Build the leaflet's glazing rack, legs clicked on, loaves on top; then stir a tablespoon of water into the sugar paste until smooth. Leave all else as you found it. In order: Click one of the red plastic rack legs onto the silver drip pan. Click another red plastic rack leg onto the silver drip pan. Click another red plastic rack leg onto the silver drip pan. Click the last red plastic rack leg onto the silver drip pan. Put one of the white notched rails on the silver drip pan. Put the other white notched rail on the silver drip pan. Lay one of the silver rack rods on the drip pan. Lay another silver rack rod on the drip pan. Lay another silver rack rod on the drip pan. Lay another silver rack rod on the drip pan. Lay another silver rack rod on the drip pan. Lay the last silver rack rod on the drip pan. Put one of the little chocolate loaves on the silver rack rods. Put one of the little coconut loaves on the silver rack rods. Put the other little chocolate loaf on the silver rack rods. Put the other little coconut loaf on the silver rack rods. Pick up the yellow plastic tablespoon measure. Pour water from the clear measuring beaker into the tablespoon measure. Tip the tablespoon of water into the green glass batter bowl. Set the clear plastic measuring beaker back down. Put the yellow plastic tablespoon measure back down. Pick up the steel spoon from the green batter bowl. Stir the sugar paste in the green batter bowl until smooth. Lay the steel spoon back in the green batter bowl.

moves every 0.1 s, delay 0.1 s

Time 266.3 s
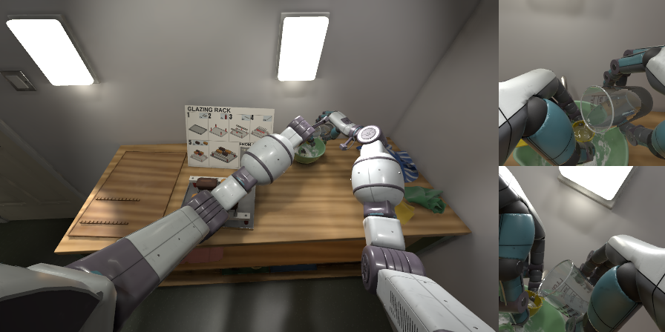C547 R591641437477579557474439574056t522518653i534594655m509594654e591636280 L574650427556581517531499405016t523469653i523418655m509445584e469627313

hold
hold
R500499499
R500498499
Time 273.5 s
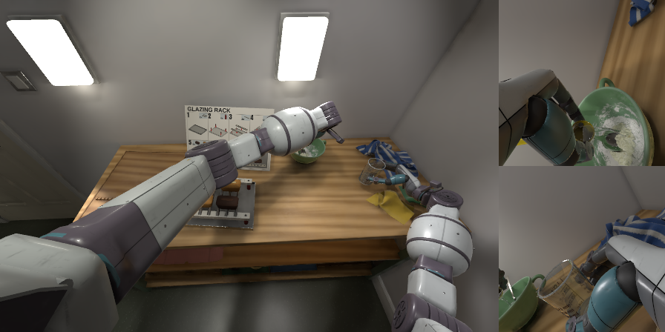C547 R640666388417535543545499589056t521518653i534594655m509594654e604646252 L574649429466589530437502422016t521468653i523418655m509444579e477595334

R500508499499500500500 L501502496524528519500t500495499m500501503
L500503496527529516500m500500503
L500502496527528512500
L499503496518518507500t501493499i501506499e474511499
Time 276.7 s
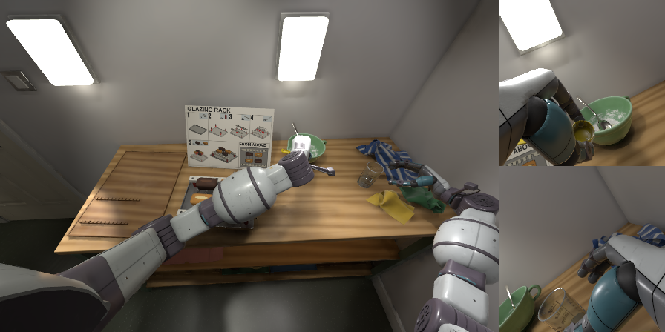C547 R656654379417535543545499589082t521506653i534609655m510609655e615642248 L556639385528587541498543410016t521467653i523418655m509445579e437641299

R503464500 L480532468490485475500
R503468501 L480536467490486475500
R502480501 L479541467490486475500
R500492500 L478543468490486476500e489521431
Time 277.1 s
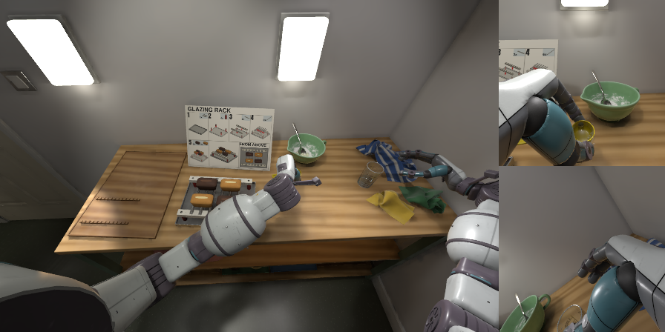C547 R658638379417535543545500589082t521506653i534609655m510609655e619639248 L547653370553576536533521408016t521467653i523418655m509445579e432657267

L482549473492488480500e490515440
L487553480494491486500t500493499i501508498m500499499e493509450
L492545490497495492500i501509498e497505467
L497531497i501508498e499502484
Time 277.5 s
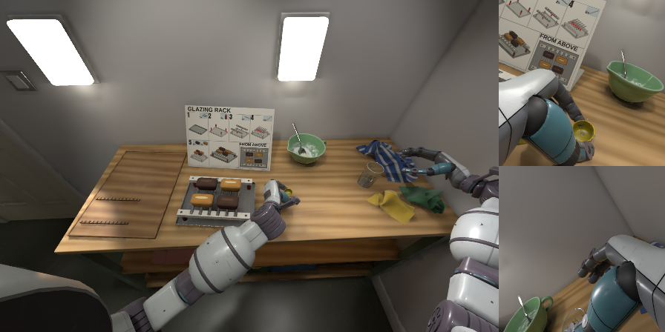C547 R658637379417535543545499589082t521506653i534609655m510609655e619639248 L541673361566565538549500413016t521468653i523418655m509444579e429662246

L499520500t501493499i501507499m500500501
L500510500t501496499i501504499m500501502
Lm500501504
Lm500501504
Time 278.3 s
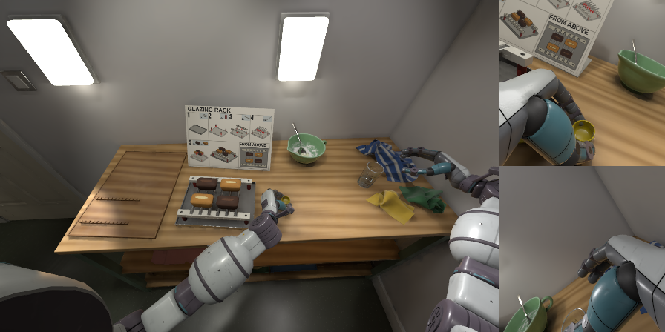C547 R658637379417535543545500589082t521506653i534609655m510609655e619639248 L541680360567564538550500413016t522468653i523418655m509445583e429662244

R485499511504493490500t500508500i500493500m500492500 Lt500501500i500499500m500500499
R475497518506488484500t500510500i500490500m500489500
R467496523508485480500t500510500i500490500m500489500 Lt500501500i500499500
R464496525509483477500t500510500i500490500m500489500 Lt499502500i500499500
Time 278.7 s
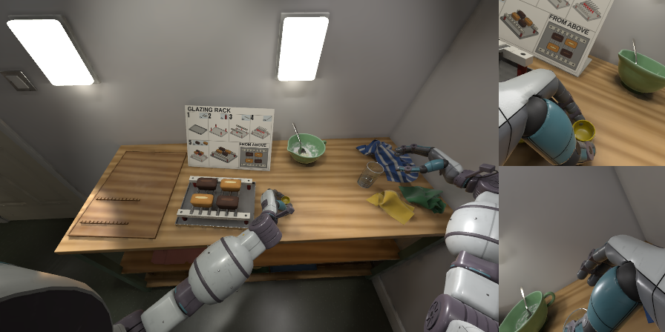C547 R650637384419546535533487594065t521515654i534601655m509600655e619637254 L541680360567564538550500413018t523469653i523416655m509445583e429662244

R463498525509483477500t500509500i500489500m500489500 L500500500t499504500i499497500
R464498523509483477500t500509500i500489500m500489500 L497496498t499508500i499493499m500500502
R464498522509483477500t500509500i500489500m500489500 L493490496t499511500i499492499m500501506
R464496522509483477500t500510500m500495500 L488480493t499506500m500500507
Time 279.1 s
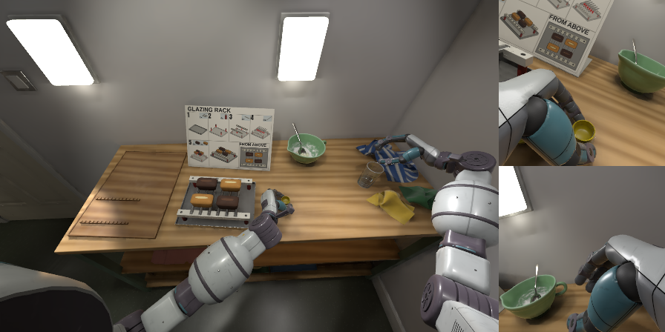C547 R637637392428565525506470595043t521524654i534589655m509587655e618633261 L540679360566564538550500413023t522472653i522413655m509445583e428662244

R462496523509483477500t500502500i500498500m500499500 L485472490t499501500m500500507e484497499
R461496523509483478500t500504499i500496499m500497499 L487469485e485497498
R462496524509483477500t500501500i500497500m500498500 L492468481e491498496
R463496524510483477500t500505500 L497469476t500499500e496500491
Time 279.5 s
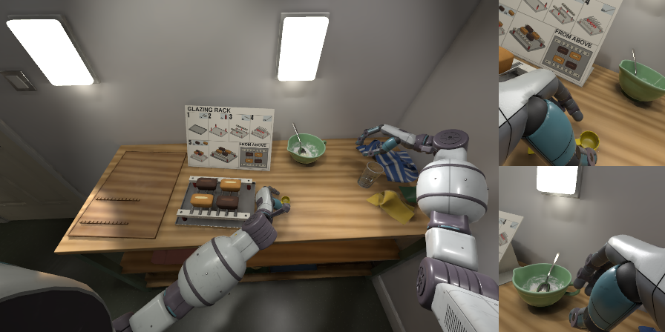C547 R620637402451585519467461586028t522532653i534581655m509581654e617627272 L535667354566564538550500413031t521477653i522407654m509446592e422661242

R463498523510483478500t500505499i500497499m500498499 L498473472m500500501e496500487
R462500521509483478500t500501500i500500499m500499500 L496480467e494500482
R463497519509483477500t500501500i500501500m500501500 L495483466e493499479
R462498517509483477500m500501501 L494489464e492499476
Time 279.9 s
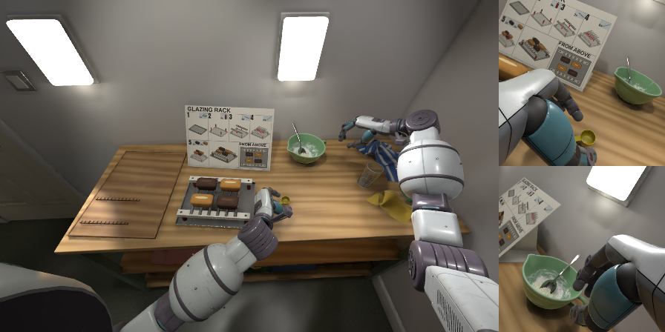C547 R607636411473594522439465571022t522536653i534578654m509579654e614624279 L533658344566564539550500413030t521477653i522407654m509446593e420661237

R461498516509483477500 L495491464e492499475
R461499517509484478500 L496495469e493498477
R461499518509483478500 L497496477e495498483
R462499520509483477500 L499497488e497498491
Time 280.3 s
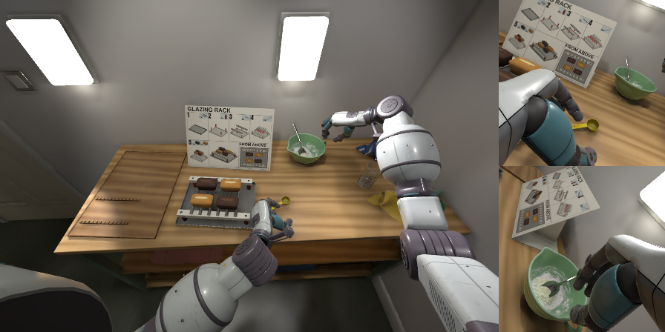C547 R590636419501595533413485546023t522536653i534580655m509580655e609619288 L531653329566564539550500413030t521477653i522407654m509446593e417660225

R462503521509483477500
R463501523509483478500
R464501523509483478500
R463503524509483477500
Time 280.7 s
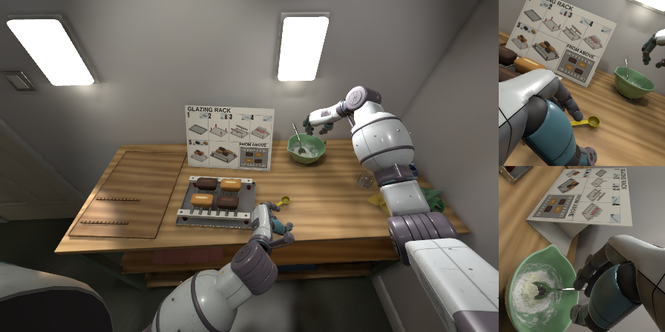C547 R578636428519587546404508526023t522536653i534580655m509580655e605615294 L531653327566564539550500413030t521477653i522407654m509446593e417660224

R464505526510483477500
R465510531509484478500
R468516534508485480500
R479519531506490486500
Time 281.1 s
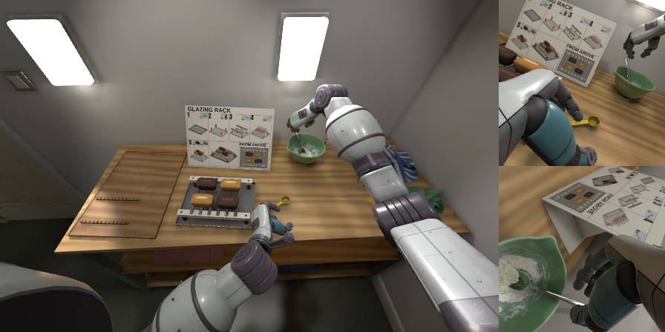C547 R561639442533569565409541503023t522536653i534580655m509580655e593608306 L531653327566564538550500413030t521477653i522407654m509446593e417660225

R493521523503495494500
R502517514
R503509507
R502504502501500500500
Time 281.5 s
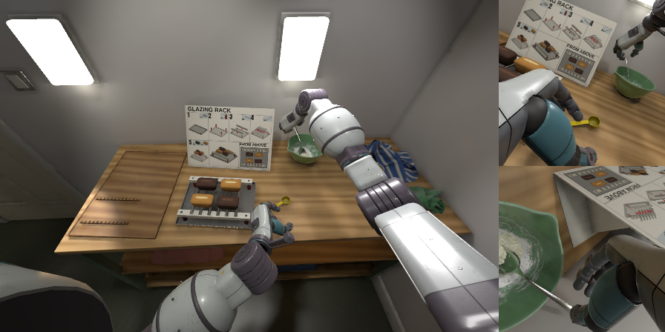C547 R558646451535563569413549499023t522536653i534580655m509580655e588605309 L531653327566564538550500413030t521477653i522407654m509446593e417660224

hold
R500501500500500500500
hold
hold
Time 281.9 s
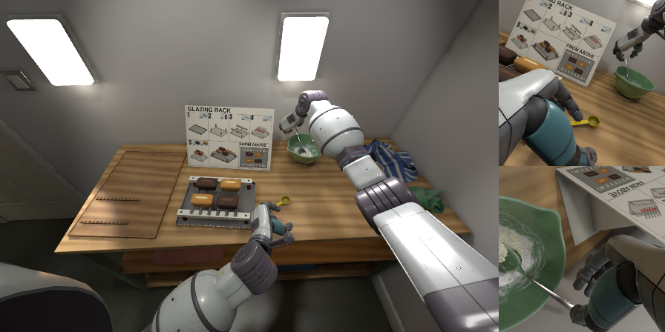C547 R559646451535563570413550499023t522536653i534580655m509580655e588606309 L531653327567564538550500413030t521477653i522407654m509446593e417660225

R501503503500501498500
R502505506500503496500
R502507509499505494500
R503508511499507492500
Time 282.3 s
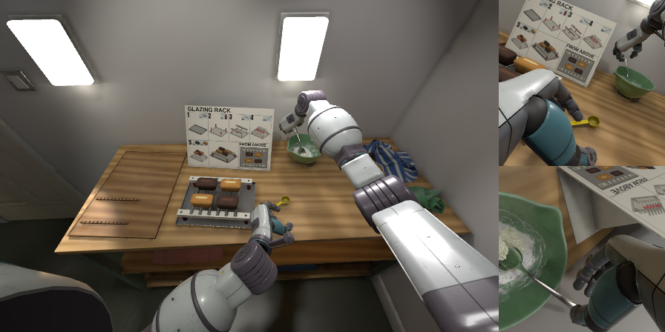C547 R559647453537562569414552500023t522536653i534580655m509580655e586605311 L531653327566564538550500413030t521477653i522407654m509446593e416660225

R502507510500508490500
R501508508501508489500
R501507506501508489500
R500505505501508490500
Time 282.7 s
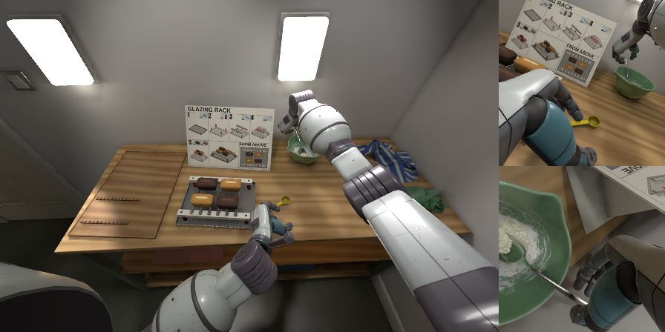C547 R561651457554555564424564510023t522536653i534580655m509580655e577600316 L531653327566564538550500413030t521477653i522407654m509446593e417660224

R500504503501508491500
R500503502502506492500
R500502502502504494500
R500501501501503497500
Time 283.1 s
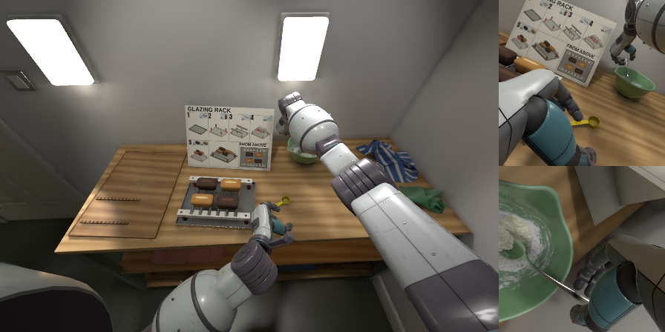C547 R562652458565547559433572517023t522536653i534580655m509580655e573598317 L531653327566564538550500413030t521477653i522407654m509446593e417660225

R500500501500502498500
hold
R499501500500500500500
R500501499
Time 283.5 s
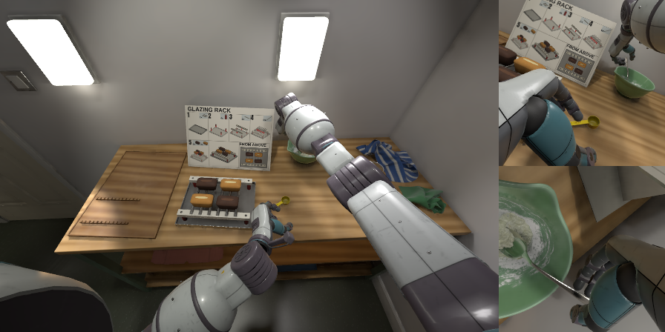C547 R562652458569544558436574520023t522536653i534580655m509580655e570597318 L531653327567564538550500413030t521477653i522407654m509446593e417660225

hold
Rt500501500i500498500m500498500
R499500500t500505500i500495500m500494500
R498500500i500494500
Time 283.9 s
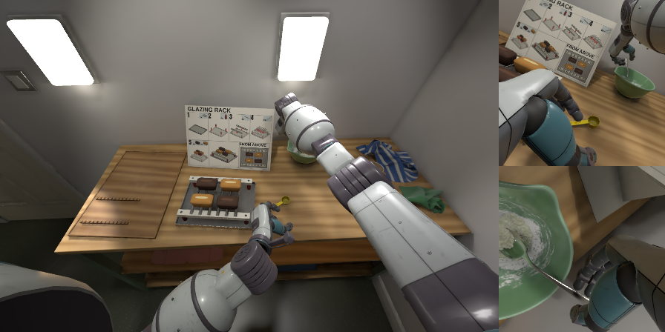C547 R562652458569544558436574520022t522537653i534579655m509579655e570598318 L531653327567564538550500413030t521477653i522407654m509446593e416660225

Rt500505500i500494500m500494500
Rt500504500i500494500m500494500
Rt500504500i500494500m500494500
Rt500504500i500494500m500494500
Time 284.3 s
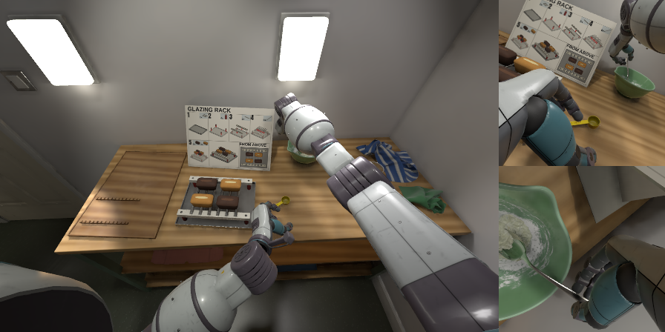C547 R561652458569544558436574520010t522542653i534573655m509572655e570598318 L531653327567564538550500413030t521477653i522407654m509446593e417660225

Rt499504500i500494500m500494500
Rt499505500m500496499
R500500499t500505500
Ri500498499
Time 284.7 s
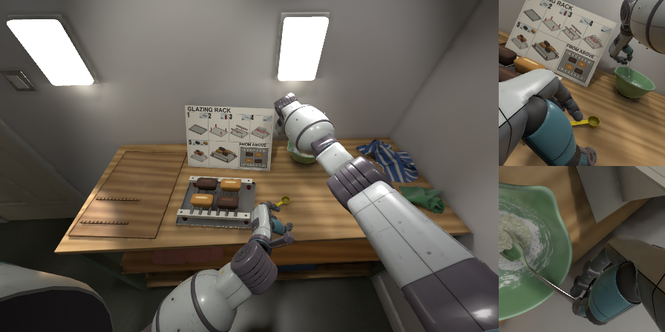C547 R561652458569544558436574520000t521547653i534566655m509565655e570597318 L531653327567564538550500413030t521477653i522407654m509446593e417660225

Rt501506498i499496499m500497499
Rt501507497i499496498m500496498
Rt501507497
Rt501507497i499496498m499496498
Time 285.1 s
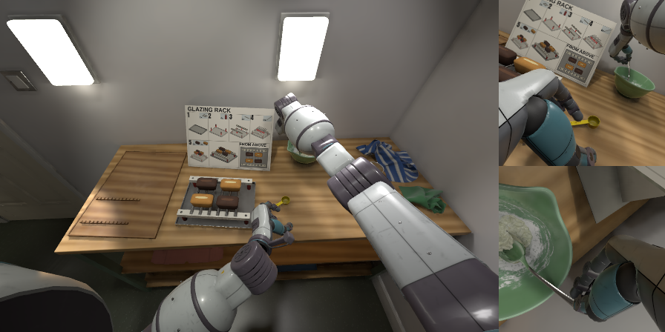C547 R561652458569544558436574520000t522551653i534563654m509563654e570598318 L531653327567564538550500413030t521477653i522407654m509446593e417660225

Rt501508497
Rt501509497m499496498
Rt501510497i499495498m500496498
hold
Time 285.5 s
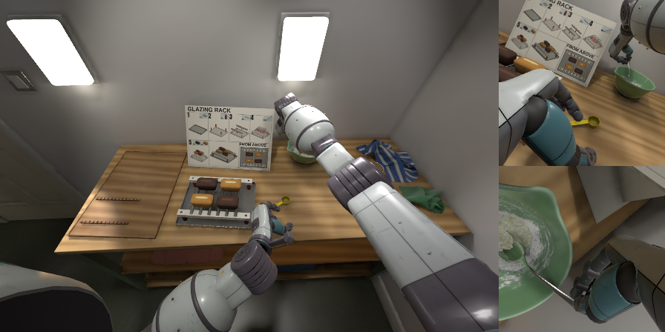C547 R561652458569544558436574520000t521551652i534563654m509563653e570598318 L531653327567564538550500413030t521477653i522407654m509446593e417660225

Rt501505498i499499499m500500499
Rt500494500i501509501m500509500
Rt500486501i501515502m500513501
Rt500485501i501513501m500514501
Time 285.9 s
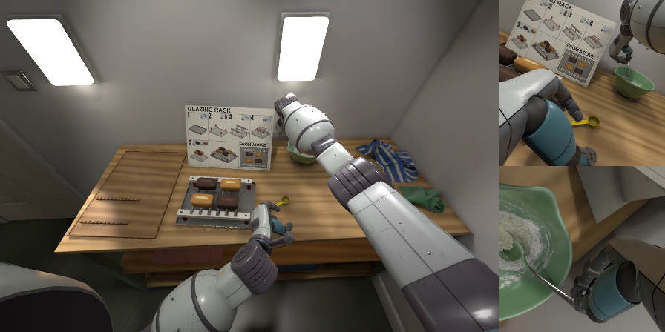C547 R561652458569544558436574520000t522551652i534565654m509565653e570598318 L531653327567564538550500413030t521477653i522407654m509446593e417660225

Rt500489501i499509500m500510501
hold
hold
hold
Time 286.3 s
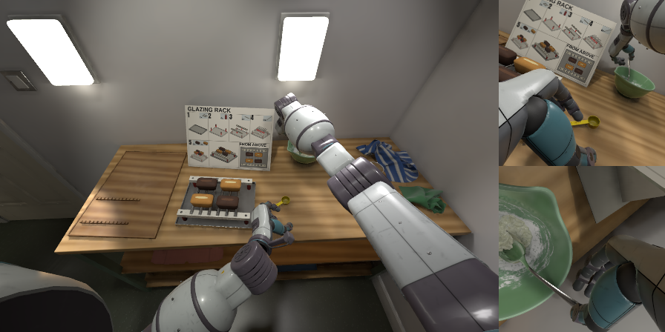C547 R561652458569544558436574520023t522536653i534579655m509580654e570598318 L531653327567564538550500413030t521477653i522407654m509446593e417660225

hold
hold
R502501501501502499500
R504501501501504498500
